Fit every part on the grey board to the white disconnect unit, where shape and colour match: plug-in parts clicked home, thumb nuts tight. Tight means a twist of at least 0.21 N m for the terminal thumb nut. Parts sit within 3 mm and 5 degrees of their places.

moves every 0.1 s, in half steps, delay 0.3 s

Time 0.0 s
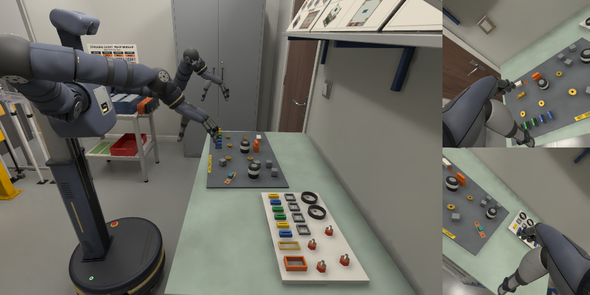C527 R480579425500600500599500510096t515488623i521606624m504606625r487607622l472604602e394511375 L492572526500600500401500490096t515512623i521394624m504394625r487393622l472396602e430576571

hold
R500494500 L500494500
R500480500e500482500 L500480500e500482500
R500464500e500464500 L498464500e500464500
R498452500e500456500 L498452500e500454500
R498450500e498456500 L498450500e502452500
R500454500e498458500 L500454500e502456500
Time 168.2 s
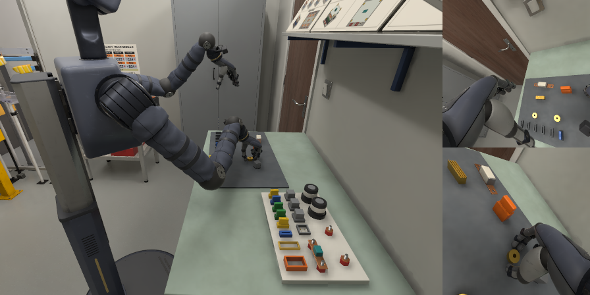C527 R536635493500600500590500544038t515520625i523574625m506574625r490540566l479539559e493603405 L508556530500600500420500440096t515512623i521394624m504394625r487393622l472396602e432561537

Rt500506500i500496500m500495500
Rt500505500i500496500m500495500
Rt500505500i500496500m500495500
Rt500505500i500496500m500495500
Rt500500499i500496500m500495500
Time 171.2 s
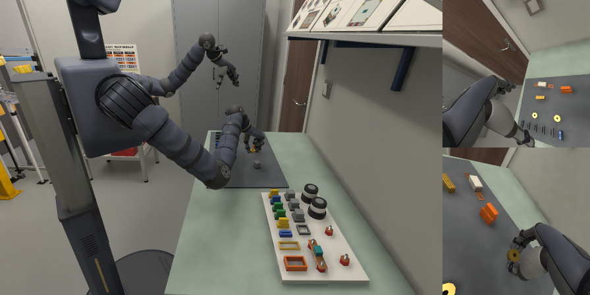C527 R538621484500600500591500541020t515530624i524566625m506565625r490543556l478542551e497600400 L508556531500600500420500440096t515512623i521394624m504394625r487393622l472396602e432561537

R523500402500510500500
R523500402498510500500t501511497
R523500402498510500500
R523498402500510500500e489478414
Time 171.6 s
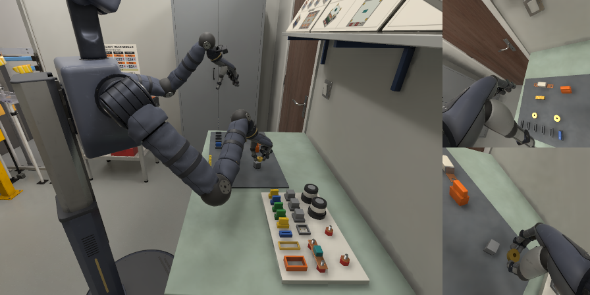C527 R543620463500600501594500534020t515530624i523565625m506565625r490543556l478542551e496601382 L508556530500600500420500440096t515512623i521394624m504394625r487393622l472396602e432561537

R523498402500510500500
R523500402498510500500
R523500402498510500500
R523498402500510500500i499494498m500494498
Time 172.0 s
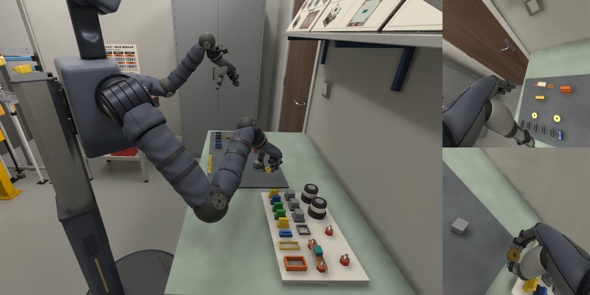C527 R548620441500600500596500527020t515530624i523566626m506565625r490543556l478542551e494598364 L508556530500600500420500440096t515512623i521394624m504394625r487393622l472396602e432561537

R523498402500510500500
R523500402500510500500
R523500402498510500500
R523498402498510500500
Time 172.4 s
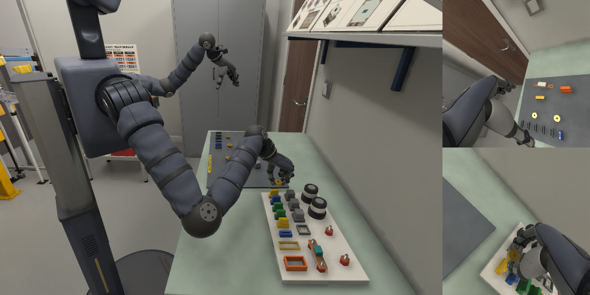C527 R553620419500600500598500519020t515530624i523566625m506565625r490543556l478542551e489592346 L508556530500600500420500440096t515512623i521394624m504394625r487393622l472396602e432561537

R523498402500510500500
R521500402500510500500
R521502402498510498500
R522504406498510498500
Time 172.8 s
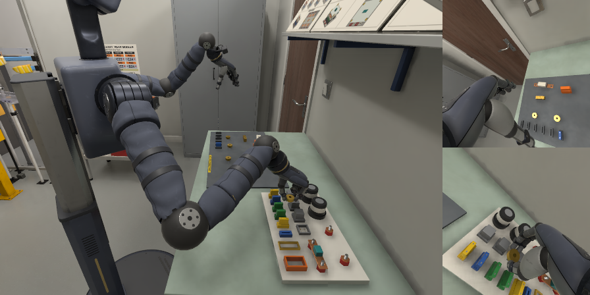C527 R559620397500600500599500512020t515530624i523565625m506564625r490543556l478542551e482584333 L508556530500600500420500440096t515512623i521394624m504394625r487393622l472396602e432561537

R521508410500510500500
R517514431500508500500
R510520455
R504514479498502500500
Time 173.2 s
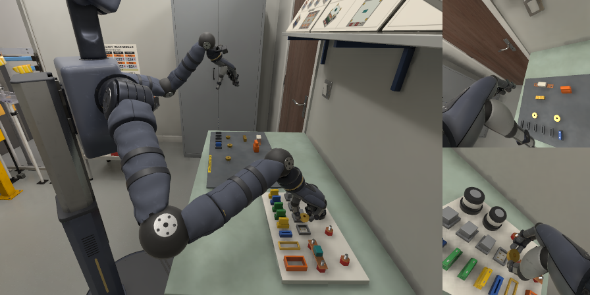C527 R564620375500600500600500504020t515530624i523565625m506564625r490543556l478542551e474582327 L508556530500600500420500440096t515512623i521394624m504394625r487393622l472396602e432561537

hold
hold
hold
hold
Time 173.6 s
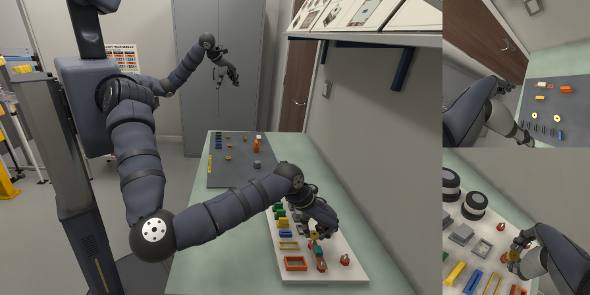C527 R566624364500600500600500500020t515530624i523565625m506564625r490543556l478542551e471582326 L508556530500600500420500440096t515512623i521394624m504394625r487393622l472396602e432561537

hold
R500500500502500500500
R502502500
R502508500
R500514500
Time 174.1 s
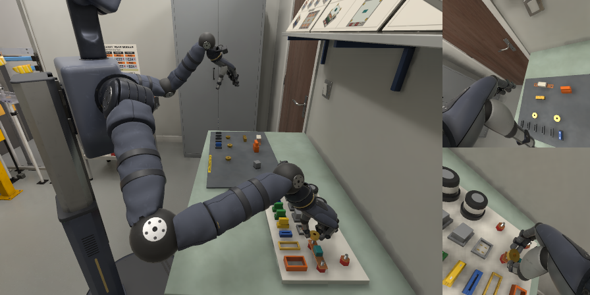C527 R566623364500600499600500500020t515530624i523565625m506564625r490543556l478542551e471582326 L508556530500600500420500440096t515512623i521394624m504394625r487393622l472396602e432561537

R498514500
R500510500
R500504500
hold
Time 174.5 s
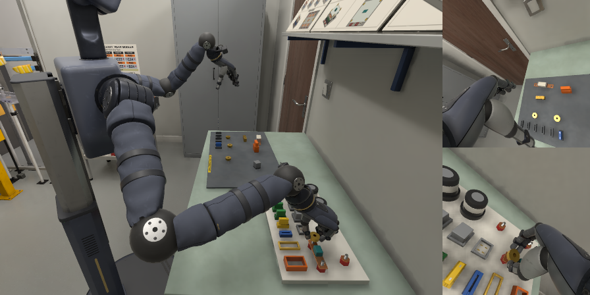C527 R567625364500600500600500500020t515530624i523565625m506564625r490543556l478542551e471583326 L508556530500600500420500440096t515512623i521394624m504394625r487393622l472396602e432561537

hold
Rt501508498i500496499m500496499
R500498500t500503500i500499500m500499500
R509498502t500499500i500501500m500501500e508492498
R518500507t500498500i500502500m500502500e519490502
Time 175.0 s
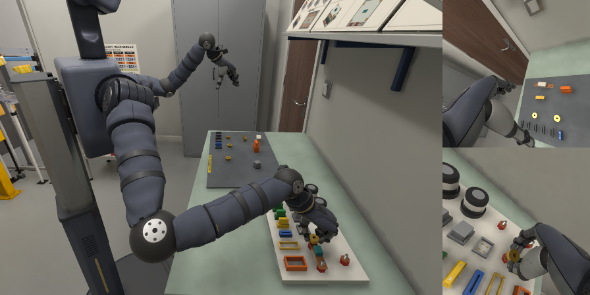C527 R567627364500600500600500500020t515529624i523565625m506564625r490543556l478542551e471584326 L508556530500600500420500440096t515512623i521394624m504394625r487393622l472396602e432561537

R525500526t500499499i500503500m500504500
R524500540i500501500m500503500
R485500536t502506499
R444500517t501504499m500501500
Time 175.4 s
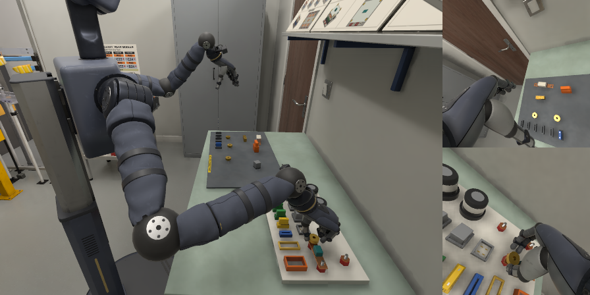C527 R568627365500600500600500500029t513522625i524566625m506566625r490543556l478542551e473582326 L507556530500600500420500440096t515512623i521394624m504394625r487393622l472396602e432561537

R459500490t501500500i500501500r500499502l500499501
R497498466r500498506l501498505
R510500457r500498504l500498504
R509502453
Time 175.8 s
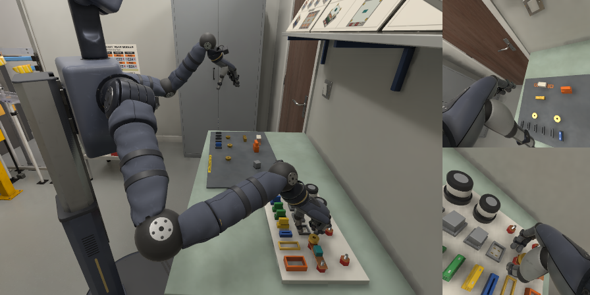C527 R564627371500600500600500500026t515526624i523567625m507568625r490543556l478542551e472584327 L508557531499600500420500440096t515512623i521394624m504394625r487393622l472396602e432561537

R524504465m498494498r500500502l500500502
R538500478
R524496506m500499500r500499503l501499502
R500498529r500500502l501500502
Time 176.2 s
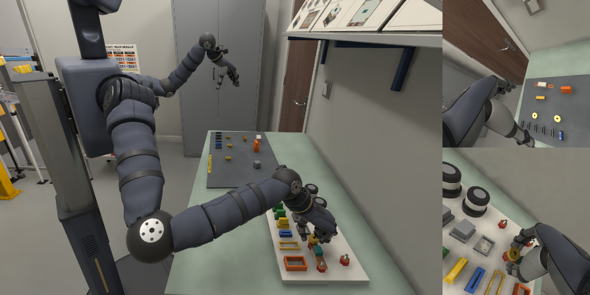C527 R566627363500600500600500501029t515525624i524570625m507570626r490541560l478539555e469583325 L508557531500600500420500440096t515512623i521394624m504394625r487393622l472396602e432561537

R505500546t502504500m501501500r500500502e520498508
R512498551t505505500m500501500r500500501
R482498542t507510499 L501502504
R445500521
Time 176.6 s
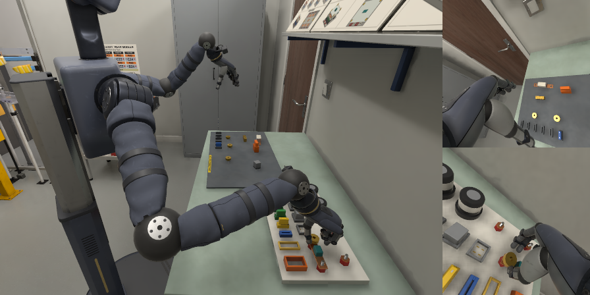C527 R569627364500600500600500500033t510520624i524568625m506568625r490541564l479539558e473582326 L508556530500600500420500441096t515512623i521394624m504394625r487393622l472396602e432561537

R459500488t500501500r500500501l500500501
R497498464 L495496497
R510500457t498498500r500500501
R508504456t499499500m499496499
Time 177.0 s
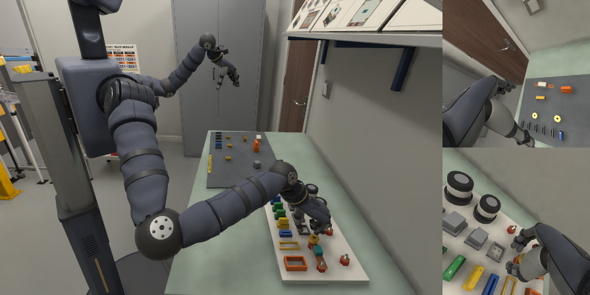C527 R564627371500600500600500500026t517527624i524568625m506569625r490541564l479539558e472583327 L508557531499600500420500440096t515512623i521394624m504394625r487393622l472396602e431561537

R524504465m499494499
R540500478 L497498496
R524498506m500499500
R500498529m500501500
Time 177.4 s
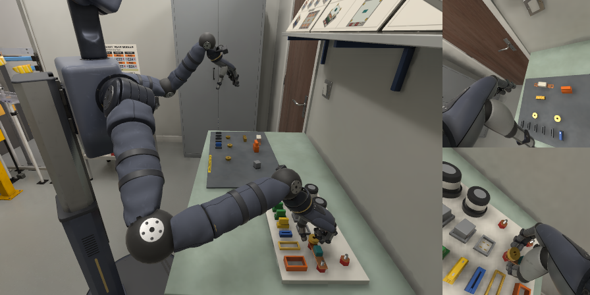C527 R566627363500600500600500501029t515525624i524570625m506570625r490541565l479539559e470582325 L508557531500600500420500440096t515512623i521394624m504394625r487393622l472396602e431561537

R503498546t503504500
R512498551t507505500e529496515
R482498542t508509499e500500502 L499502504
R445500521t504508499 L501502504
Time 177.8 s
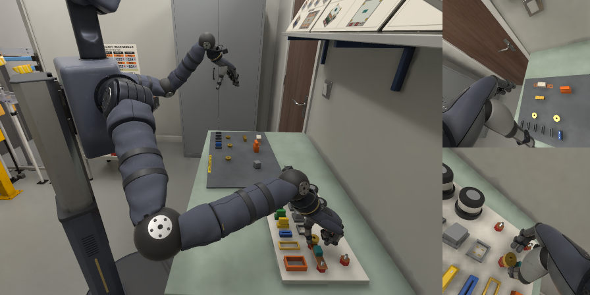C527 R569627364500600500600500500033t509520625i524568625m506568625r490541565l479539559e473581326 L508556530500600500420500441096t515512623i521394624m504394625r487393622l472396602e432561537

R459502488t500501500r500500501 L500498498
R497498464t498499500
R510500457t498498500
R510502455m499496499
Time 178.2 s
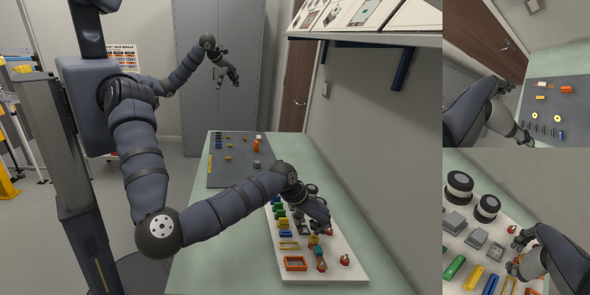C527 R564627371500600500600500500026t517527624i524568625m506569625r490541565l479539559e473582326 L508557531499600500420500440096t515512623i521394624m504394625r487393622l472396602e431561537

R524502465m499494498
R538500478 L498498498
R524498506m500499500 L498500500
R500498531m500501500
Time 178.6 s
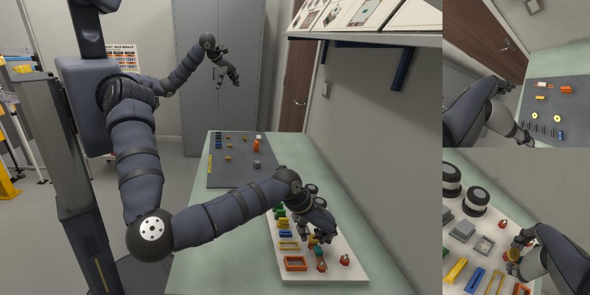C527 R566627363500600500600500501029t515525624i524570625m506570626r490540566l479539559e470581325 L508556531500600500420500440096t515512623i521394624m504394625r487393622l472396602e431561537

R505498546t503504500
R512498551t506505500m500501500
R481498540t507509499 L499502504
R445500521t504509499
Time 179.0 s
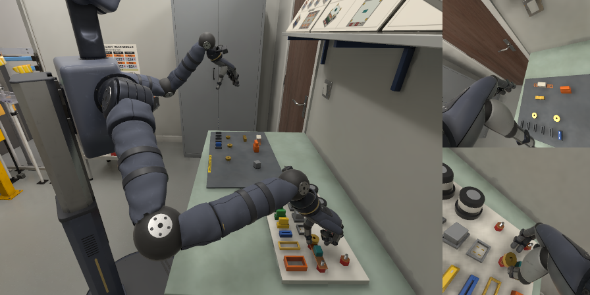C527 R569627364500600500600500500033t510520624i524568625m506568625r490540566l479539559e473580326 L508556530500600500420500441096t515512623i521394624m504394625r487393622l472396602e432561537

R459502490t500501500 L500498498
R497498464e489490488
R510500457t498498500
R508502456m499496499
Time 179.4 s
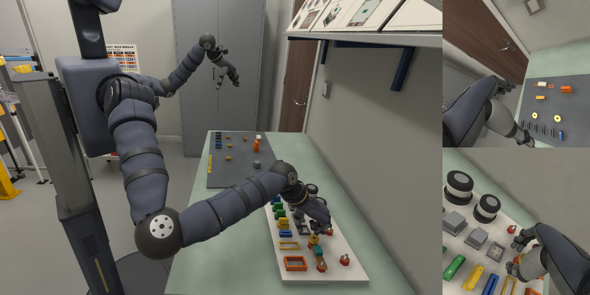C527 R564627371500600500600500500026t517527624i524568625m506569625r490540566l479539559e473582326 L508557531499600500420500440096t515512623i521394624m504394625r487393622l472396602e431561537

R524502465m499494499
R539500480
R524498506m500499500
R500498529m500501500
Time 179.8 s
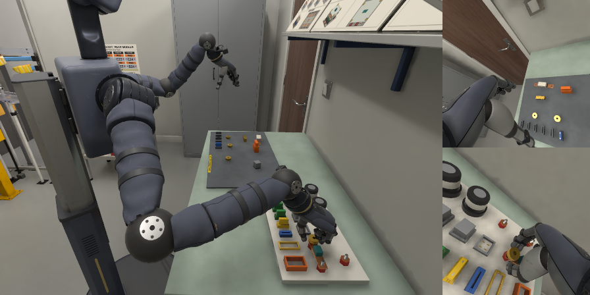C527 R566627363500600500600500501029t515525624i524570625m506570625r490540566l479539559e470581324 L508557531500600500420500440096t515512623i521394624m504394625r487393622l472396602e432561537

R505500546t503504500
R512498553t506505500
R481498540t507510500 L501502504
R445500521
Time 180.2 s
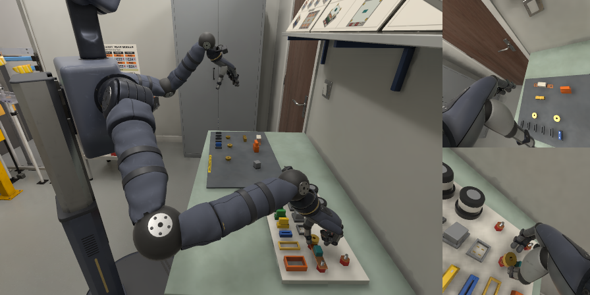C527 R569627364500600500600500500033t510520624i524568625m506568625r490540566l479539559e474580325 L508556530500600500420500441096t515512623i521394624m504394625r487393622l472396602e432561537

R459500488t500501500
R497498464t499498500e487490488
R510500457
R508502456m499496499
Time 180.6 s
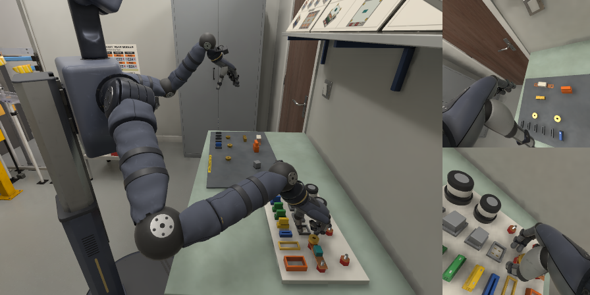C527 R564627371500600500600500500026t517527625i524568625m506569625r490540566l479539559e473582326 L508557531499600500420500440096t515512623i521394624m504394625r487393622l472396602e431561537

R524504465m499494499 L502500498
R540502478
R524498506m500499500
R500498529m500501500
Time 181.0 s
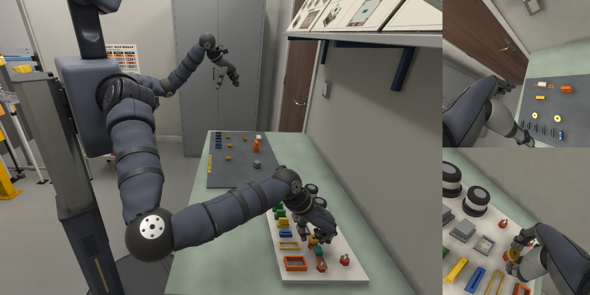C527 R566627363500600500600500501029t516525625i524570625m506570625r490540566l479539559e470580324 L508557531500600500420500440096t515512623i521394624m504394625r487393622l472396602e431561537

R503498546t503504499
R512498553t506506499
R482496542t506509499 L499502504
R445500521t503508499
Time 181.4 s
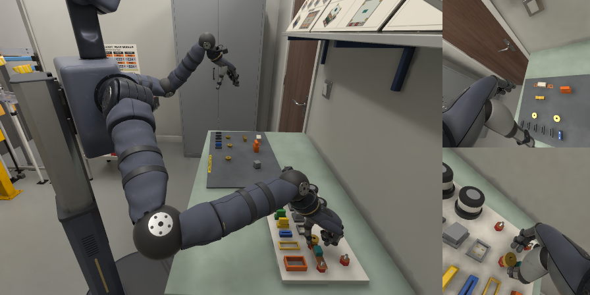C527 R569627366499600500600501500035t510518625i524568625m506568625r490540566l479539559e475579326 L508556530500600500420500441096t515512623i521394624m504394625r487393622l472396602e432561537

R459502488t500501500 L500498498
R497498464t499499500e487490488
R510500457
R508502456
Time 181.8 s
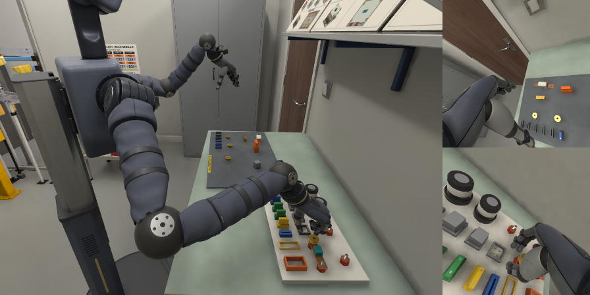C527 R564627371500600500600500500026t516527624i524568625m506569625r490540566l479539559e473581326 L508557531499600500420500440096t515512623i521394624m504394625r487393622l472396602e431561537

R524502465t499499500m500494498
R538500476m500496499 L497498496
R524498506m500499500 L498500498
R497500527t501501500 L500502502
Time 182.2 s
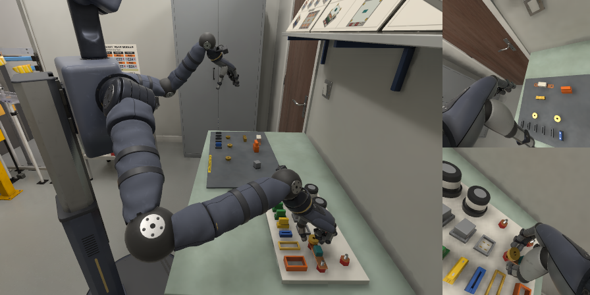C527 R566627363500600500600500501029t515526624i524570625m506570625r490540566l479539559e470579324 L508557531500600500420500440096t515512623i521394624m504394625r487393622l472396602e431561537

R484498523t503503500m500501500
R482498510t506504500m500501500
Rt506505500 L496500503
Rt502502500 L498498500
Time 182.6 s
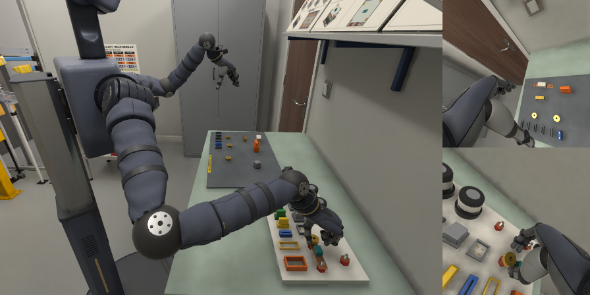C527 R569627364500600500600500500031t510522624i524568625m506568625r490540566l479539559e474578324 L508556530500600500420500441096t515512623i521394624m504394625r487393622l472396602e432561537

hold
Rt499499500
hold
R506500501t498499500 L500500500
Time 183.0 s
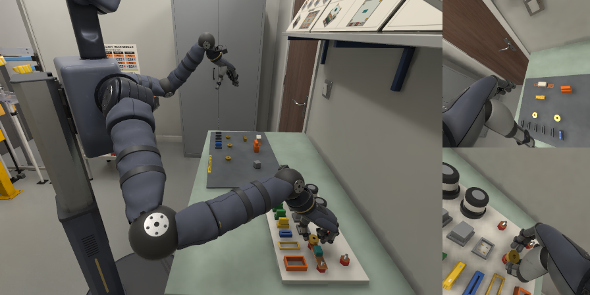C527 R567627364500600500600500500027t516526624i524568625m506568625r490540566l479539559e472579324 L508556531500600500420500440096t515512623i521394624m504394625r487393622l472396602e431561537

R513500506t499500500
R523500524
R522500540
R482498534t501507499e500500500
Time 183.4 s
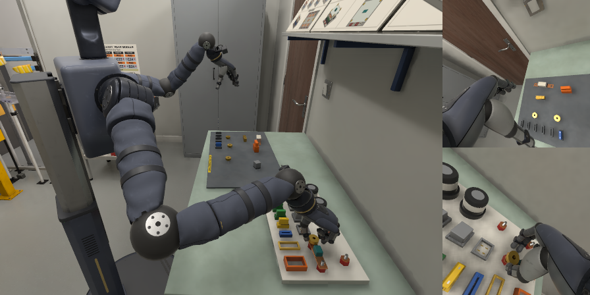C527 R568627365500600500600500500030t515523624i524568625m506568625r490540566l479539559e473579324 L508556530500600500420500440096t515512623i521394624m504394625r487393622l472396602e432561537

R442500518
R457500490t500501500
R498498468
R512500457
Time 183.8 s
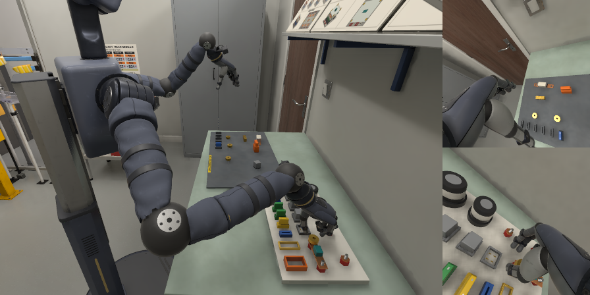C527 R567627371500600500600500500028t515525624i524568625m506569625r490540566l479539559e476579326 L508557531499600500420500440096t515512623i521394624m504394625r487393622l472396602e432561537

R509504453m499496499
R524504465m499494499
R539500480
R524496506m500499500
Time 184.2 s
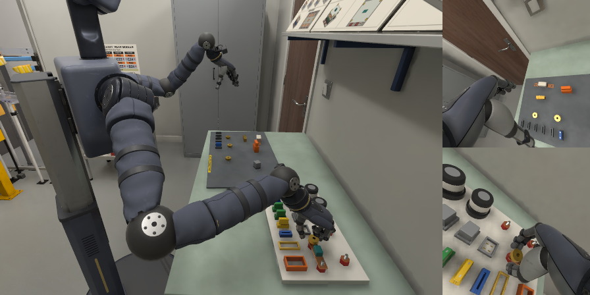C527 R565627365500600500600500501030t515525624i524569625m507573626r490541566l479539559e471579324 L508557531500600500420500440096t515512623i521394624m504394625r487393622l472396602e431561537

R500498529m500501500
R505498546
R512498553t506505500e531496514
R481498540t508510499 L501502504
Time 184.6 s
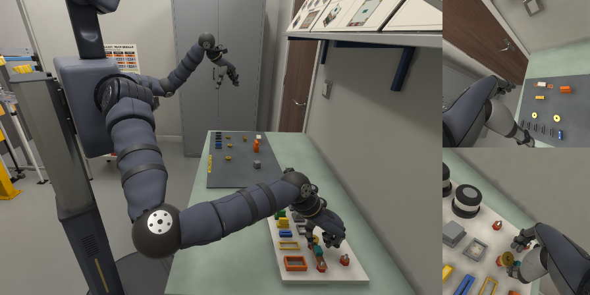C527 R570627362500600500600500500031t511522624i524568625m506568625r490541566l479539559e474577324 L508556530500600500420500441096t515512623i521394624m504394625r487393622l472396602e432561537

R445500521
R459500490t500501500
R497498464
R510500455t498498500
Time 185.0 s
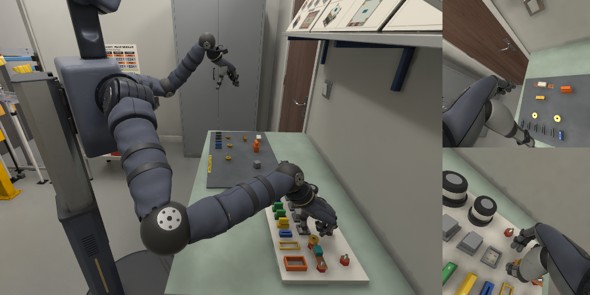C527 R565627372500600500600500500026t517527624i524568625m506569625r490541566l479539559e474579325 L508557531499600500420500440096t515512623i521394624m504394625r487393622l472396602e431561537

R508502456t499499500m499496499
R524504465m499494499 L502500498
R540500478 L499498496
R524496508m500499500 L498498500
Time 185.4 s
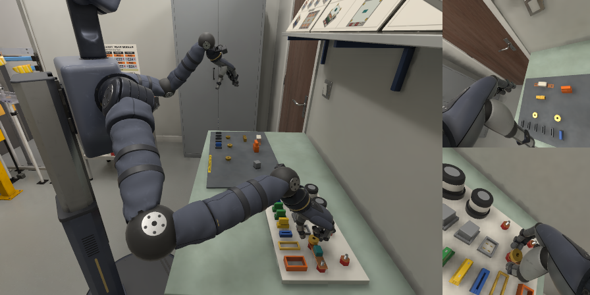C527 R565627365500600500600500501030t516526624i524569625m507573626r490540566l479539559e471578323 L508557531500600500420500440096t515512623i521394624m504394625r487393622l472396602e431561537

R498498531m500501500
R503500546t503504500e520498508
R512498551t506505500
R481498540t507509499
